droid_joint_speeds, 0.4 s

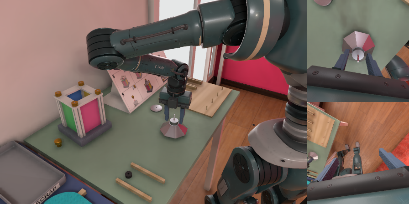R joints 92 52 -62 119 -73 115 -109, 357 -215 416, 0 0 -100, 0 -100 0, 110. L joints 33 77 -79 129 -130 64 31, 248 307 53, 0 0 -100, -48 -88 0, 46. Torso joints 486. Base. Camera -458 493 614, 82 -12 -55, -15 -99 0

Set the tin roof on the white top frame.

[0.00, 0.00, 0.00, 0.00, 0.00, 0.00, 0.00, 0.00, -0.03, -0.04, -0.02, -0.05, -0.04, -0.03, 0.00, 0.58, 0.000, 0.000, 0.000, 0.000]
